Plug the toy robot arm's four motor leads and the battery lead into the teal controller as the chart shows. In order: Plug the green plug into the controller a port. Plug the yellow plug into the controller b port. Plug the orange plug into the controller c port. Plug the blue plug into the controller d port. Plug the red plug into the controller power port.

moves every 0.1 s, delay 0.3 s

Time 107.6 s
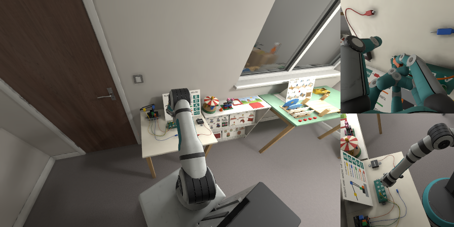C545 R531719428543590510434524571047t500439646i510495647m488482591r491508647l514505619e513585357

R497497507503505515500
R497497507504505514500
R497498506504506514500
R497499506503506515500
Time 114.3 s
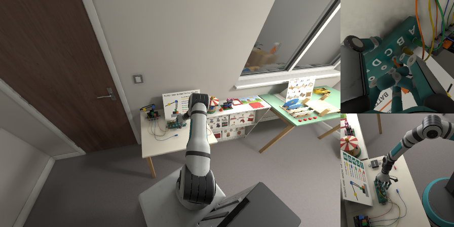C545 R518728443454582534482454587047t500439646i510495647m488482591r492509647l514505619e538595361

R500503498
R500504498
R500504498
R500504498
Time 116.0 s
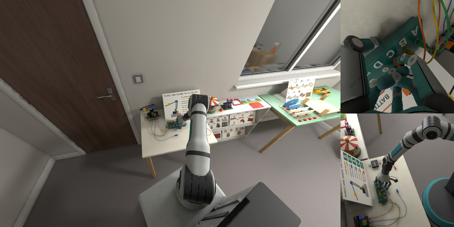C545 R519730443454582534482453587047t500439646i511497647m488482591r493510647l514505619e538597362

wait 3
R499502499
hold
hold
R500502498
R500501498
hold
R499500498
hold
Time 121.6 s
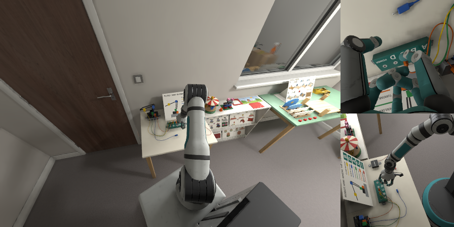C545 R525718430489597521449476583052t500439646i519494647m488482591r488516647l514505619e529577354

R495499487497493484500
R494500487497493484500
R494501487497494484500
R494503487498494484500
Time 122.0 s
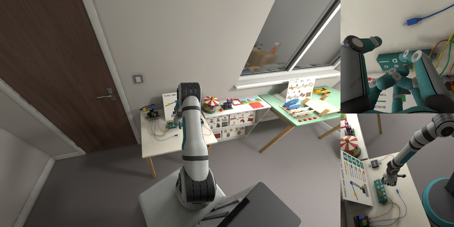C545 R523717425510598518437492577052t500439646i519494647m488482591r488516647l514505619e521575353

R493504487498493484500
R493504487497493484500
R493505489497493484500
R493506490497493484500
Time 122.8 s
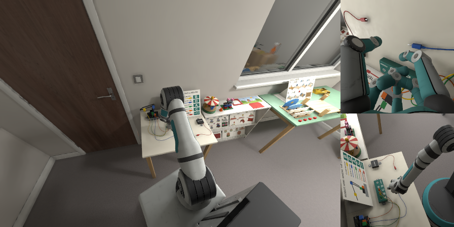C545 R519720415551585516428532561052t500439646i519494647m488482591r488516647l514505619e503581353

R496510494497493484500
R496510494497493485500
R497511495498494485500
R497511496498494487500
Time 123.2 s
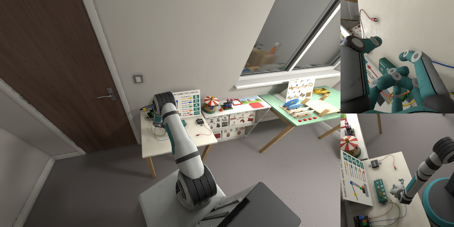C545 R517724412568571520432550553052t500439646i519494647m488482591r488516647l514505619e493590354

R498511496499496492500
R500510498
R501509498
R501508499
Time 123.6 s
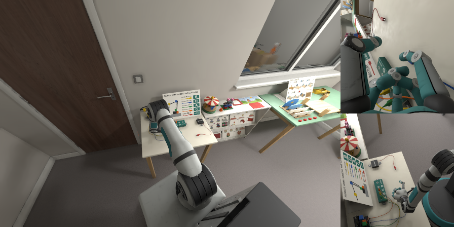C545 R515728410580556524440567544052t500439646i519494647m488482591r488516647l514505619e486602354

R501508499
R501507499
R501504500
R501503500
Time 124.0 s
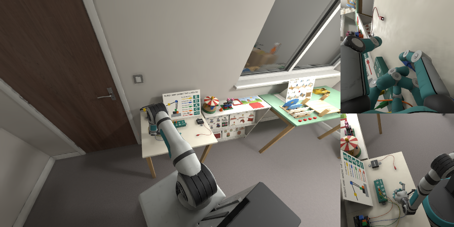C545 R515732409581553525441568543052t500439646i519494647m488482591r488516647l514505619e485607354

R501503499
R501502499
R500501500
hold
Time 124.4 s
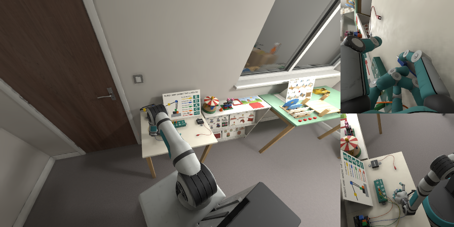C545 R515735409581554525441568543052t500439646i519494647m488482591r488516647l514505619e485609355

hold
hold
hold
hold
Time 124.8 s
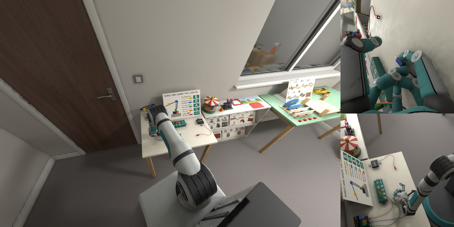C545 R515736409581554525441568543052t500439646i519494647m488482591r488516647l514505619e485610355

R502499500
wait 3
Ri496501500r503497500
hold
Rr502497500
hold
hold
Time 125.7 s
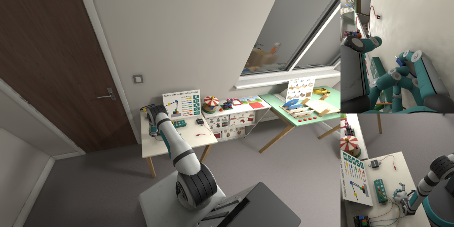C545 R515736409581554525441568543052t500439646i518494647m488482591r488516647l514505619e485610355

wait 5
R501500499
R501501500
hold
R500500500
R500500499
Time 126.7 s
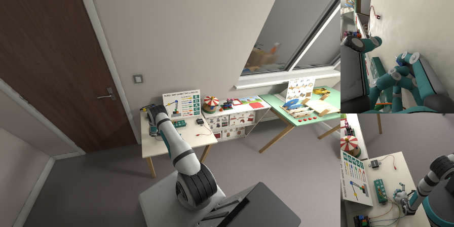C545 R515736409581554525441568543050t500439646i515495647m488482591r490513647l514505619e485610355

hold
hold
R501500500
hold
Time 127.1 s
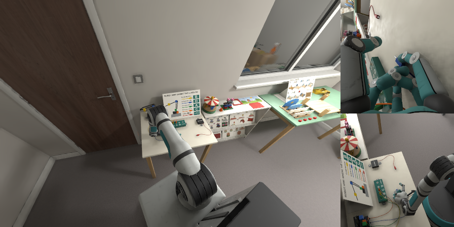C545 R515737409581554525441568543050t500439646i515495647m488482591r490513647l514505619e485611355

R501501499
hold
hold
R500500500
R500501500
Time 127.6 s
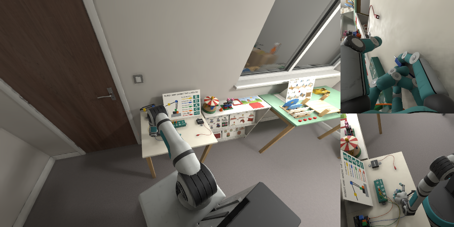C545 R515737409581554525441568543050t500439646i515495647m488482591r490513647l514505619e485611355

hold
R501501499i501501499
Ri502502499r501502499
R501501500i503503499r502503499
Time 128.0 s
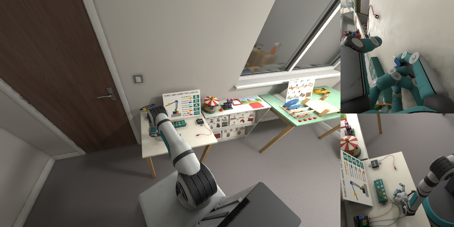C545 R515737409581554525441568543049t500439646i515494647m488482591r490512647l514505619e485612355

Ri504503501r503504500
R501499499i504504502r503505501
Ri504505503r503506502
hold
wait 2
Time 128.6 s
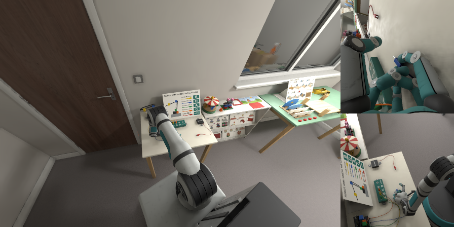C545 R515737410581554525441568543049t500439646i515495646m488482591r491513646l514505619e485612355

hold
Ri492502499r504493499
Ri489502497r503492499
Ri491502497
R501500500i494503497r504497499
Ri495504498
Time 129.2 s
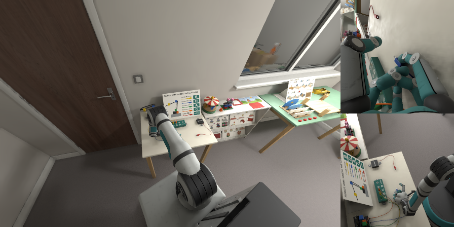C545 R515737410581553525441568543049t500439646i514496647m488482591r492513647l514505619e485612355

hold
hold
hold
hold
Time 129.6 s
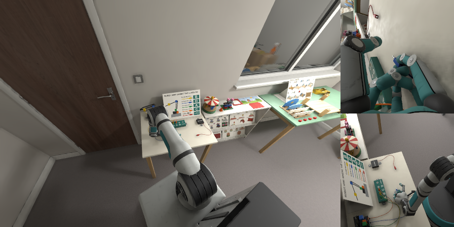C545 R515737409581554525441568543048t500439646i511496648m488482591r491510648l514505619e485612355

Ri488505492r511487490
hold
hold
Ri489507492r511489491
Rr511490492
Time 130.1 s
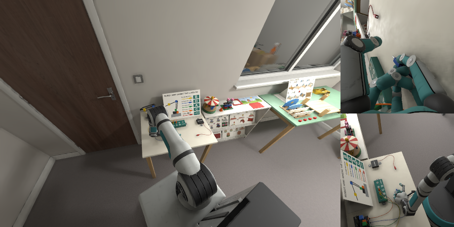C545 R515738409581554525441568543047t500439646i510495648m488482591r492509647l514505619e485612355

hold
hold
hold
hold
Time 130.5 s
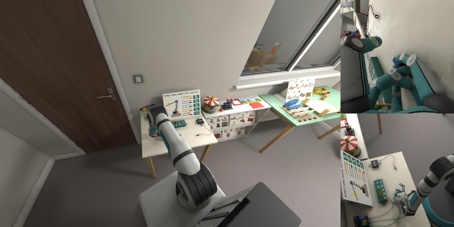C545 R515738409580554525441568543046t500439646i510494647m488482591r492508647l514505619e485612355

R501498500
R501496500
R502494500
R502492500
R502490500
R502489500
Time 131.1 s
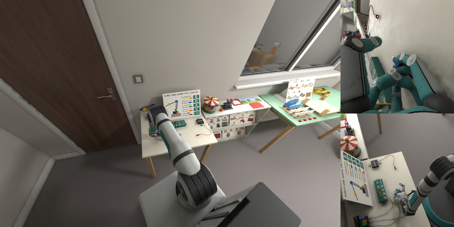C545 R515737409580554525441568543046t500439646i510494647m488482591r492508647l514505619e485611355

R503488501500501502500
R504487503501502505500
R505486505501504508500
R507485506502506511500
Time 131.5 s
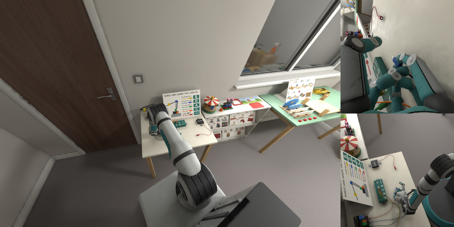C545 R516733410580554525441568543046t500439646i510494647m488482591r492508647l514505619e485607355

R509485508502506514500
R511485508502506515500
R511486510503506515500
R510488511503507515500
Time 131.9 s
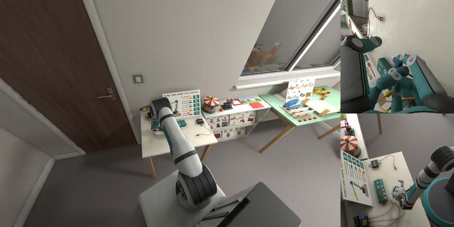C545 R518727412574564522435558549046t500439646i510494647m488482591r492508647l514505619e490598355

R510490512502507514500
R510490512502506514500
R510491512502506515500
R510491513502506515500
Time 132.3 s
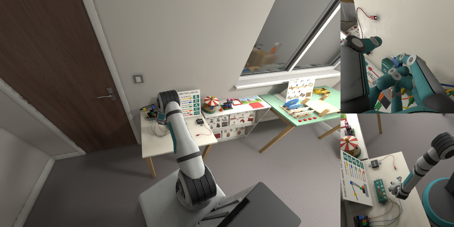C545 R522722417559578518429541558046t500439646i510494647m488482591r492508647l514505619e500587355

R510493513503506515500
R510494513503507515500
R509495513502507515500
R507495513502506515500
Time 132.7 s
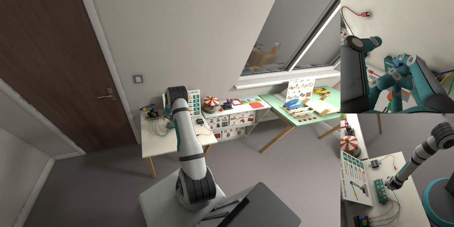C545 R525719423542589516428523565046t500439646i510494647m488482591r492508647l514505619e509581354

R507497513503506515500
R507498513503506515500
R506498512503506515500
R504498511503506515500
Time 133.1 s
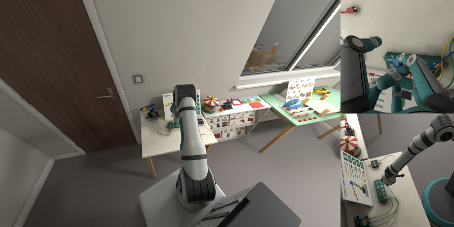C545 R528717428523596516432504573046t500439646i510494647m488482591r492507647l514505619e518578354

R503499511503506515500
R503500510502507515500
R502500509502507515500
R501501509503506515500
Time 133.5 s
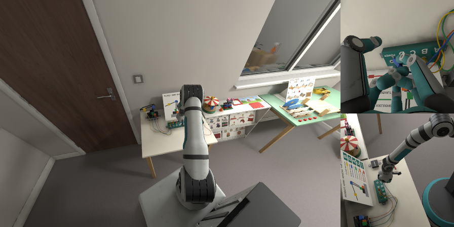C545 R529717434503598519440486579046t500439646i510494647m488482591r492507647l514505619e526579355

R500502508503506515500
R499502508503506515500
R499503507503506515500
R499503507503507515500
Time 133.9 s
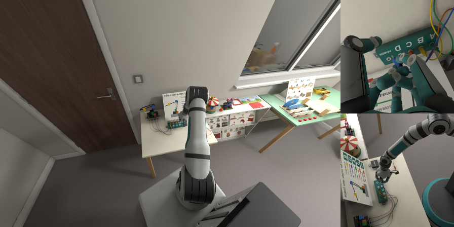C545 R530718439483596523454472584046t500439646i510494647m488482591r492507647l514505619e533582356

R499503505503507515500
R498504504503506514500
R498504503502505511500
R498504503502503508500
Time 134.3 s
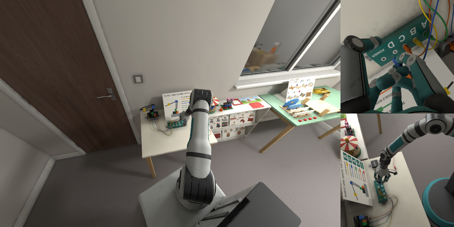C545 R529720443465589529470460586046t500439646i510494647m488482591r492507647l514505619e538587358

R498503502501501505500
R498502501
R499502500
R499503499
